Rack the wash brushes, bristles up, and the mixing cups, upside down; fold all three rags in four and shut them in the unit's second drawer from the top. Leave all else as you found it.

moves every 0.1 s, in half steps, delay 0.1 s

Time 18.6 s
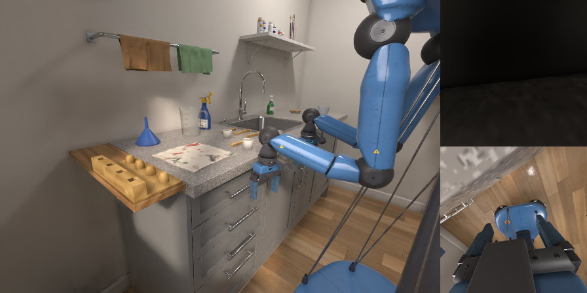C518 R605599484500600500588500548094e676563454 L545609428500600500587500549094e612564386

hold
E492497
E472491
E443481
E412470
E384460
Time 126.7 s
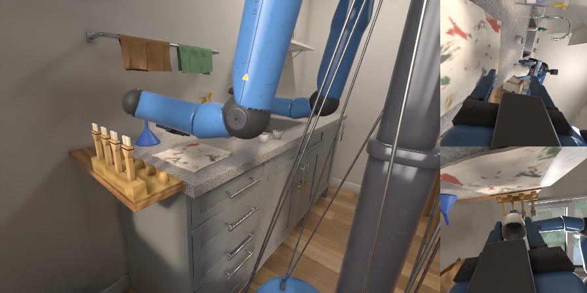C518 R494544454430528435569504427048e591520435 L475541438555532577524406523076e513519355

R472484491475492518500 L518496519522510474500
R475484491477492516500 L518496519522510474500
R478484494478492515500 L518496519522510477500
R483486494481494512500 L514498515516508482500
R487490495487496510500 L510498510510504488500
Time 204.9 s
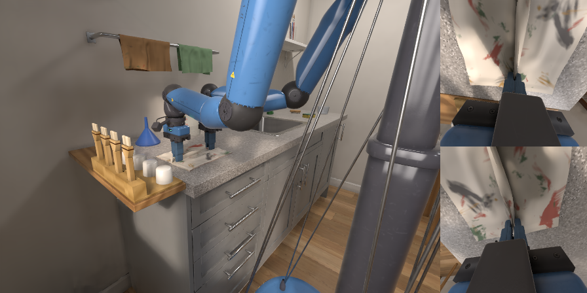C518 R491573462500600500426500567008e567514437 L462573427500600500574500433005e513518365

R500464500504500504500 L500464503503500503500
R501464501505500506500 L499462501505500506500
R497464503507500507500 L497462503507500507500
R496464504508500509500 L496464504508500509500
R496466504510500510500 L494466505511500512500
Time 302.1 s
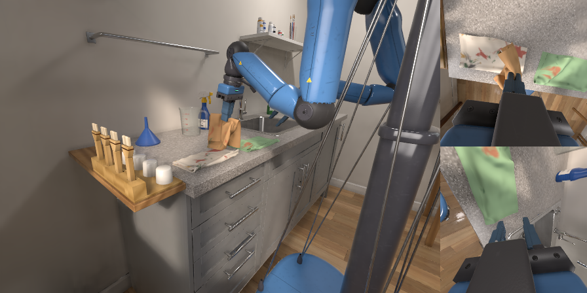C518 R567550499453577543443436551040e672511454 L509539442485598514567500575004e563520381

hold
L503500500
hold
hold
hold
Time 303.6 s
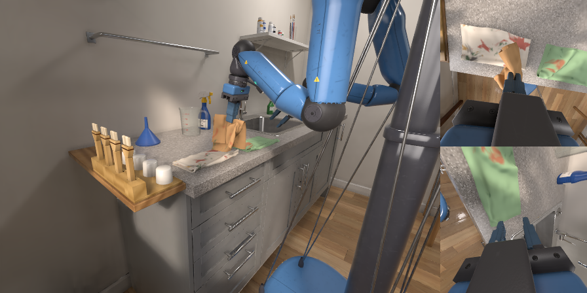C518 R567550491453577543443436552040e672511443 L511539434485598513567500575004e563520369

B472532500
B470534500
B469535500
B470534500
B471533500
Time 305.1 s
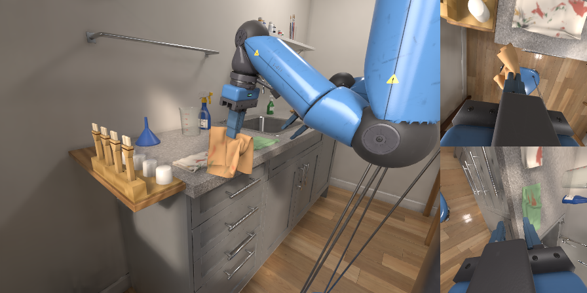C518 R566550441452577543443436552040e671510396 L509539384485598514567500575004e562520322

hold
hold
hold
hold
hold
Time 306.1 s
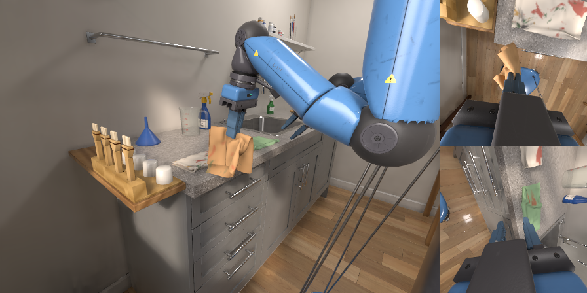C518 R566550441452577543443436552040e671510396 L509539384486598514567500575004e562520322

hold
hold
hold
hold
hold
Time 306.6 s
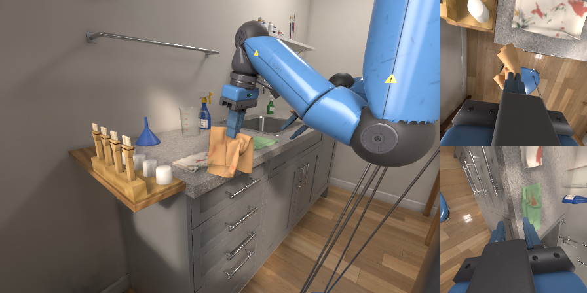C518 R566550441452577543443436552040e671510396 L509539384486598514567500575004e562520322

hold
hold
hold
hold
hold
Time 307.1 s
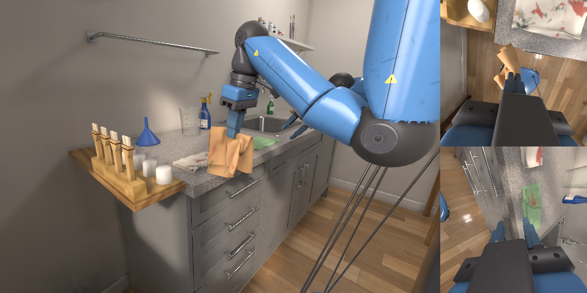C518 R566550441452577543443436552040e671510396 L509539384486598514567500575004e562520322

hold
hold
L506498492
L512498483
L522496474
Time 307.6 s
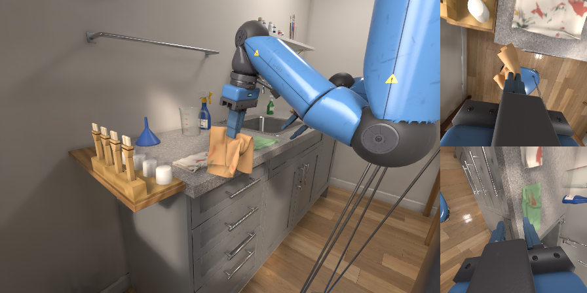C518 R566550441452577543443436552040e671510396 L510538383485598514567500575004e564520320

L529494467
L525494471
L517496481
L509498492
hold
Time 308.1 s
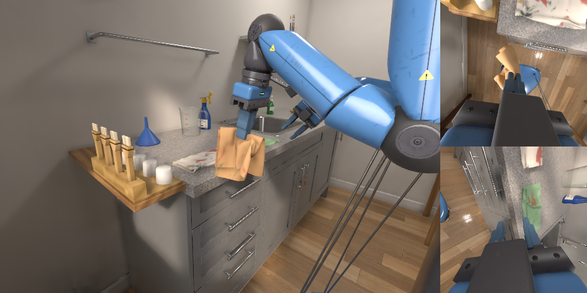C518 R566550441452577543443436552040e671510396 L516537376485598514567500575004e569519314

hold
hold
hold
R501502499 L500502497
R500510500e500510500 L501510499e501510499
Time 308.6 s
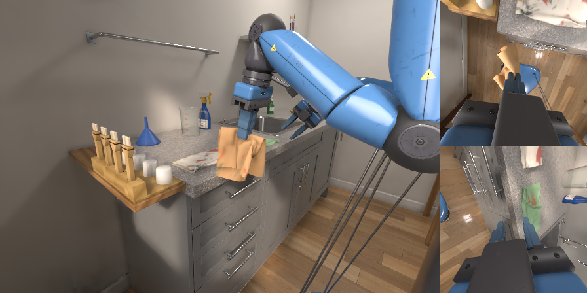C518 R566550441452577543443436552040e671510396 L516537376485598514567500575004e569519314

R500522500e500524500 L500522500e500524500
R500532500e500536500 L499532501e500536500
R500542500e500540500 L499542501e501540499
R500552500e500542500 L500550500e504540493
R500550500e500540500 L500548500e504540493
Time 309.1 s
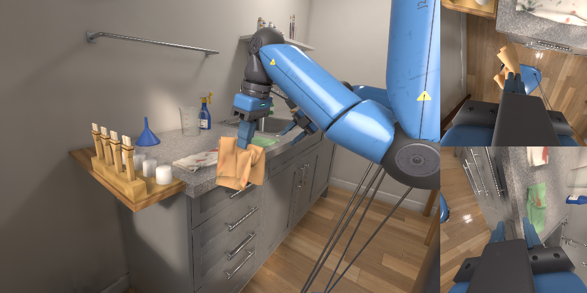C518 R566558441452577543443436552040e671517396 L516545376485598514567500575004e569526314

R500542500e500540500 L500542500e502538496
R500534500e500538500 L500536500e500538500
R500536500e500538500 L500536500e501538499
R500538500e500538500 L500536500e501538499
R500536500e500538500 L500536500e500538500
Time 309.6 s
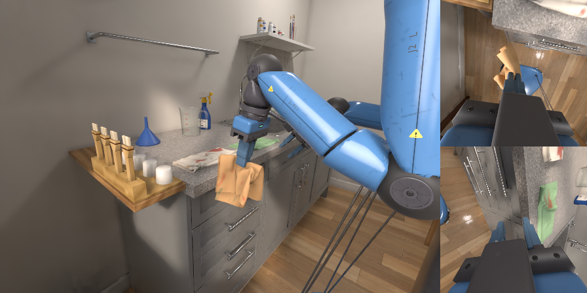C518 R566570441452577543443436552040e671528396 L516557376485598514567500575004e569536313

R500536500e500538500 L500536500e501538499
R500536500e500538500 L500536500e500538500
R500538500e500538500 L500538500e501538499
R500534500e500538500 L500536500e500538500
R500536500e500538500 L500536500e501538499
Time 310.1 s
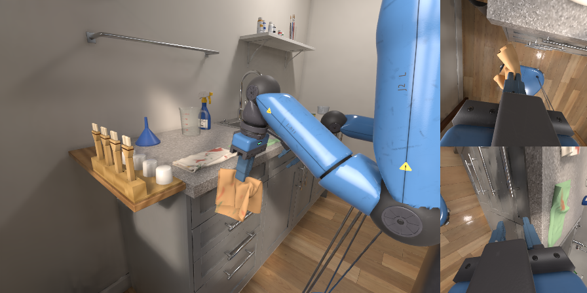C518 R566581441452577543443436552040e671541396 L516569376485598514567500575004e569549313

R500536500e500538500 L500536500e500538500
R501536499e500538500 L500536500e500538500
R501536499e500538500 L500536500e500538500
R500538500e500540500 L500536500e500538500
R500532500e500540500 L500530500e497540503
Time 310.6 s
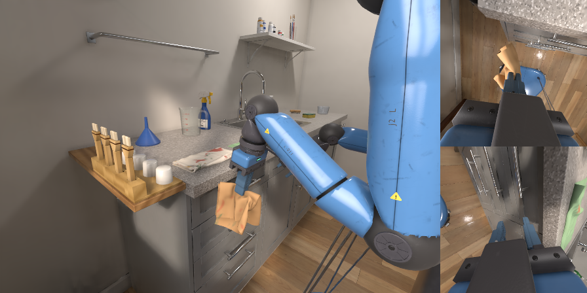C518 R566591441452577543443436552040e671551396 L516579376485598514567500575004e569559313

R500520500e500534500 L500518500e496534504
Re500516500 L500508500e497518503
hold
hold
hold
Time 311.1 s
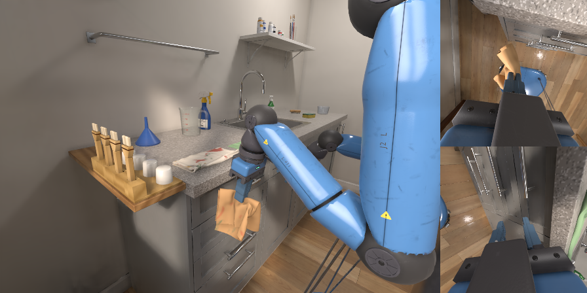C518 R566595441452577543443436552040e671555396 L516582376485598514567500575004e569564314

hold
L500500500
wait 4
B496505500
B488513500
L500500497501500501500 B481521500
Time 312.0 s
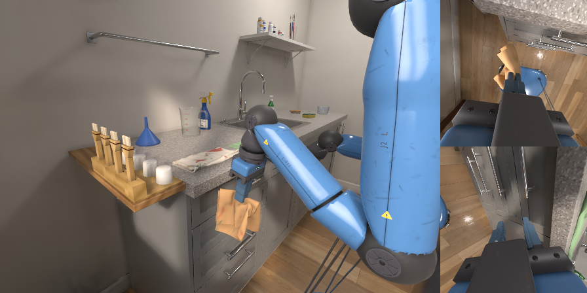C518 R566595440452577542443436552040e671555393 L516582375485598513567500575004e569564311

B479523500
L500498492 B481521500
B487514500
hold
hold
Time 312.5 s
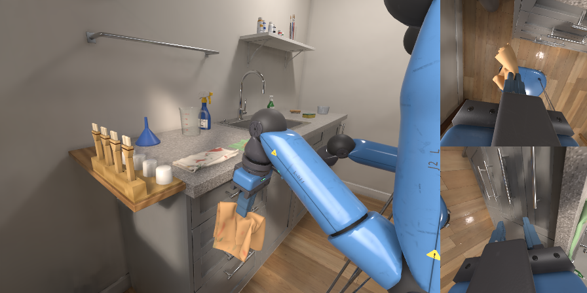C518 R565594424452576543443436551040e671555380 L516582359485598515567499575004e569564298

hold
hold
hold
hold
hold
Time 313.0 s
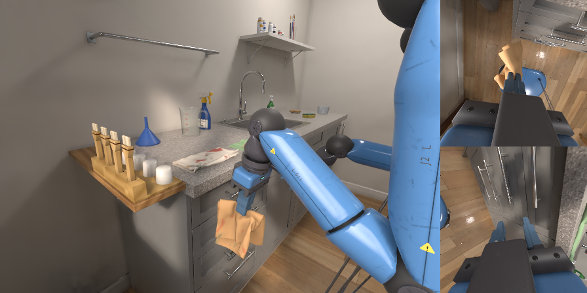C518 R566595426452577543443436552040e671555381 L516582361485598514567500575004e569564299

hold
L500500503
hold
hold
hold
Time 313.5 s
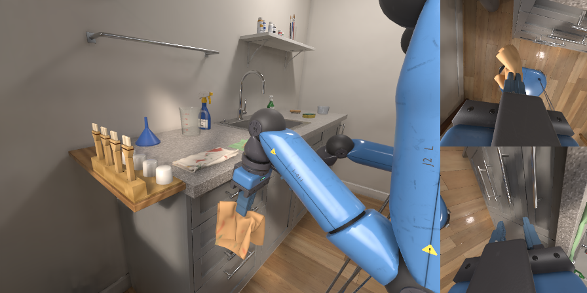C518 R566595426452577543443436552040e671555381 L516582361485598514567500575004e569564299

hold
hold
hold
hold
hold
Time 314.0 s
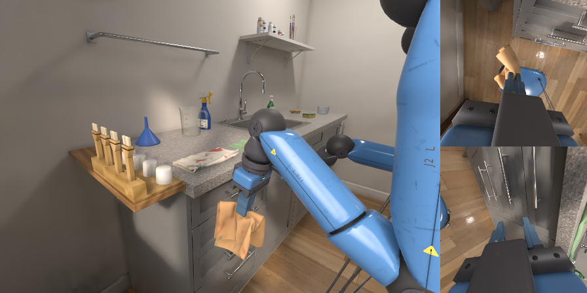C518 R566595426452577543443436552040e671555381 L516582361485598514567500575004e569564299

hold
hold
hold
hold
hold
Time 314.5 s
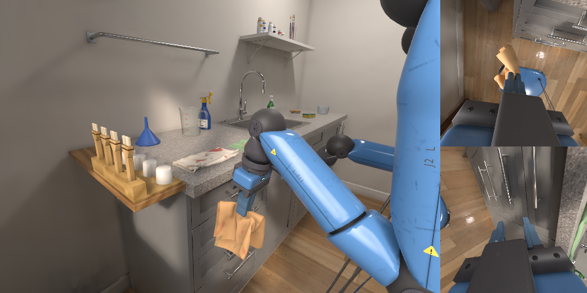C518 R566595426452577543443436552040e671555381 L516582361485598514567500575004e569564299

hold
hold
hold
hold
hold
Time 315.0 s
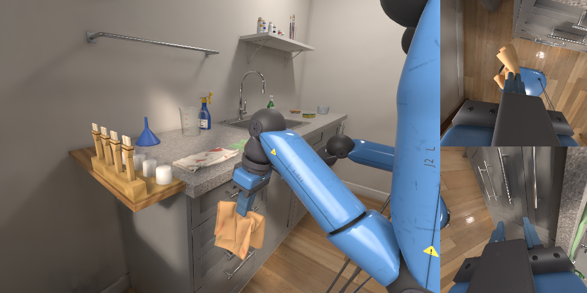C518 R566595426452577543443436552040e671555381 L516582361485598514567500575004e569564299

hold
hold
hold
hold
hold
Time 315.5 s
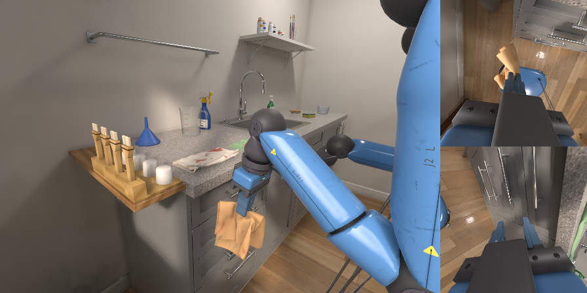C518 R566595426452577543443436552040e671555381 L516582361485598514567500575004e569564299

hold
hold
hold
hold
hold
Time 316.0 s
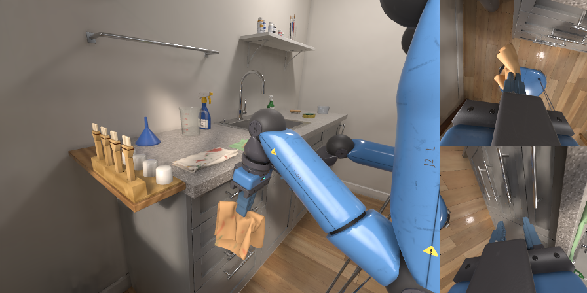C518 R566595426452577543443436552040e671555381 L516582361485598514567500575004e569564299

R491512503500498503500
R481528507500496506496
R470548512498492510500
R459562515498490513494
R454566516498490513504
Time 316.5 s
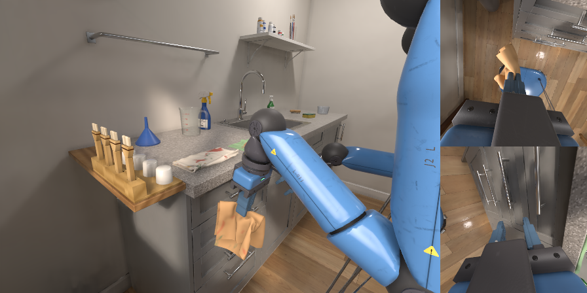C518 R559605428445574539445433549040e667557379 L516582361485598514567500575004e569564299

R456570514498490513490
R456570517498490516497
R454570519498488516494
R454568516500488514500
R457566513498490513497
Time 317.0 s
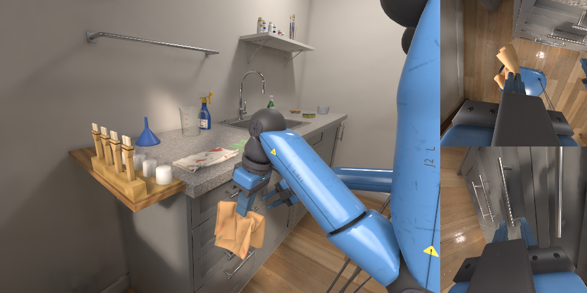C518 R547623432433567533449427545030e657561379 L516582361485598514567500575004e569564299

R466552510498492510500
R476534509500494508500
R489516505
hold
hold
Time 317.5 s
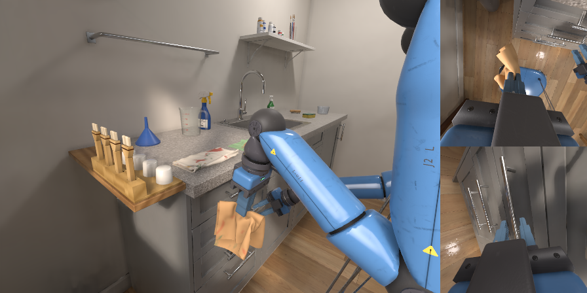C518 R541633435427562528452423543027e647563382 L516582361485598514567500575004e569564299

R494504500
R487510504
R479518507
R473524509
R469526511
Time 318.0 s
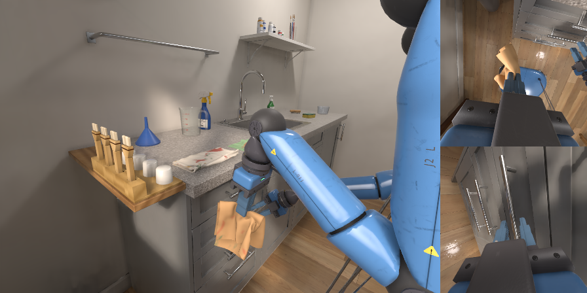C518 R536637436427562529452423543027e642564385 L516582361485598514567500575004e569564299

R470526509
R477520508
R487512507
R494504503
hold
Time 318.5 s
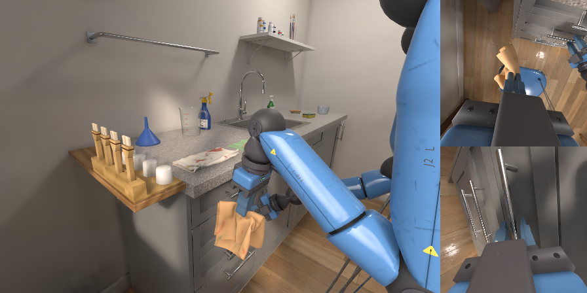C518 R531641438427562528452424543027e636565389 L516582361485598514567500575004e569564299

R500500500
R500500500500500500473
hold
hold
hold
hold
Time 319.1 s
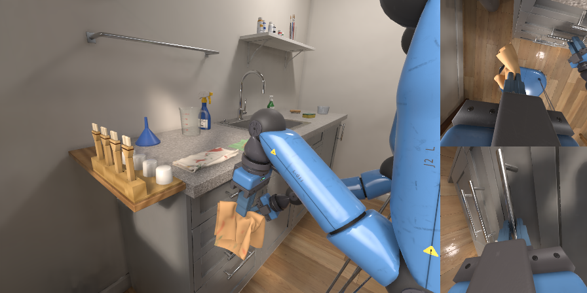C518 R531641438427562528452424543012e635565389 L516582361485598514567500575004e569564299

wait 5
R501500501
hold
hold
hold
hold
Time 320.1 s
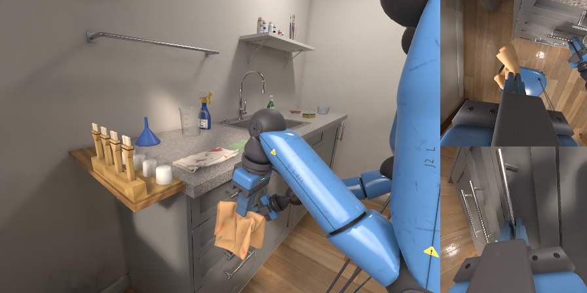C518 R531641438427562528453423543012e635565389 L516582361485598514567500575004e569564299

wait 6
R503500503
hold
hold
hold
R504500502
hold
R503500500
hold
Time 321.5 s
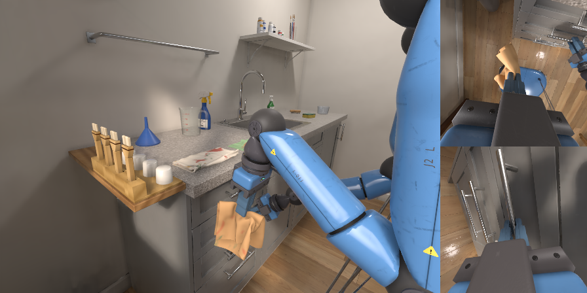C518 R531641438426562528453423543012e635565389 L516582361485598514567500575004e569564299

hold
hold
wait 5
R506500500
hold
hold
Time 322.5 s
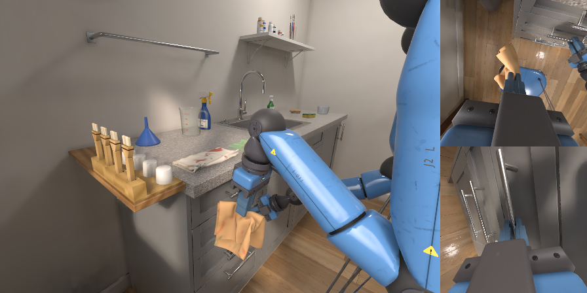C518 R531641438426562528453423543012e636565389 L516583361485598514567500575004e569564299

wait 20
R507500499500500497500
hold
hold
hold
hold
hold
hold
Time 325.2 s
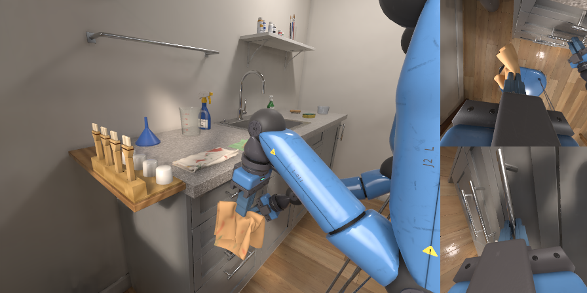C518 R531641437427562528452424544012e636565389 L516582361485598514567500575004e569564299

hold
hold
R507500499
hold
hold
R509502497
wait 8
R509500497
hold
hold
hold
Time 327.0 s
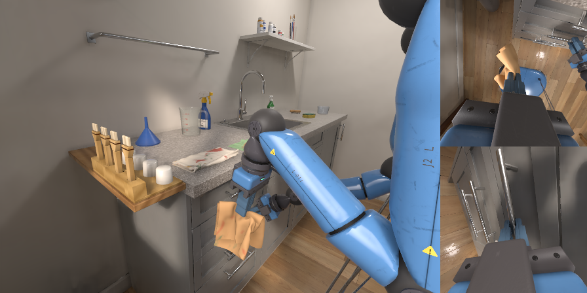C518 R531641437427562529452424544012e636565389 L516583361485598514567500575004e569564299

hold
R508500500
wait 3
R509502497
hold
hold
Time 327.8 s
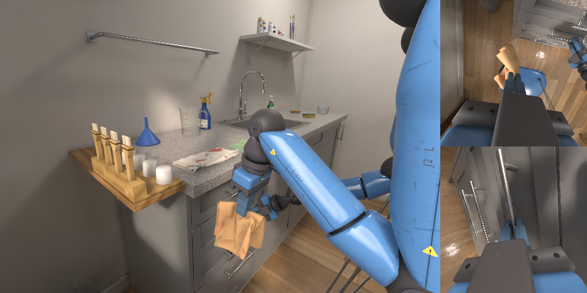C518 R531641437427562528452424544012e636565389 L516583361485598514567500575004e569564299

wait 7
R511500497
hold
hold
L503498500
hold
R510502496
hold
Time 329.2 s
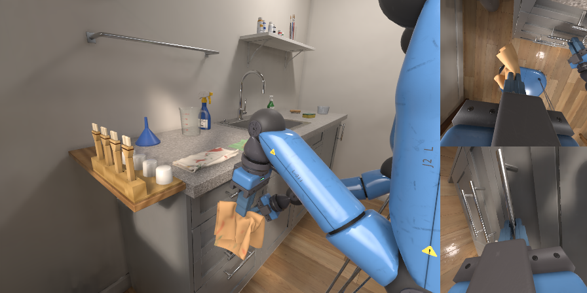C518 R531641437427562529452423543012e636565389 L516582361485598514567500575004e569564299

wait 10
R511502497
hold
hold
hold
hold
R513502496
hold
hold
hold
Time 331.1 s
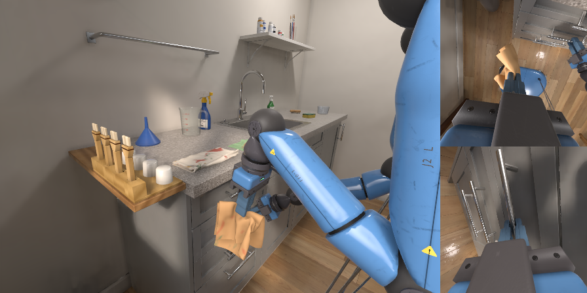C518 R531641437427562529453423543012e636565389 L516583361485598514567500575004e569564299

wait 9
R511502495
hold
hold
hold
R513502496
R513502496497498497500
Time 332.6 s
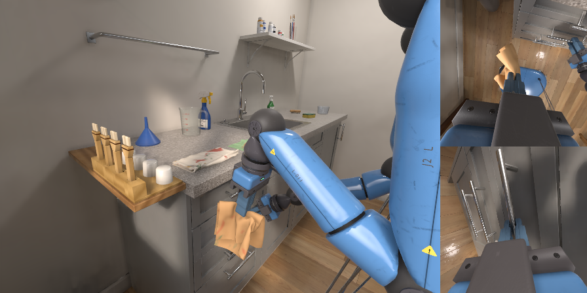C518 R531641437427562529453423543012e636565389 L516583361485598514567500575004e569564299

hold
hold
hold
hold
hold
R513502496500500497500
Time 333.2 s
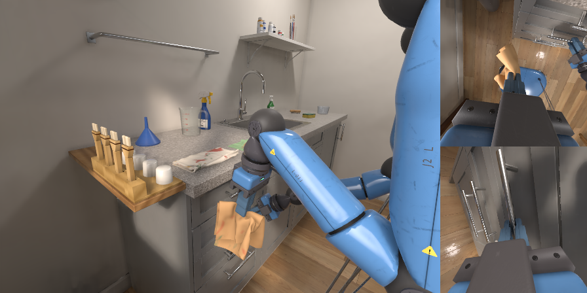C518 R531641437427562528452424544012e636565388 L516583361485598514567500575004e569564299

hold
R514502495
hold
hold
hold
hold
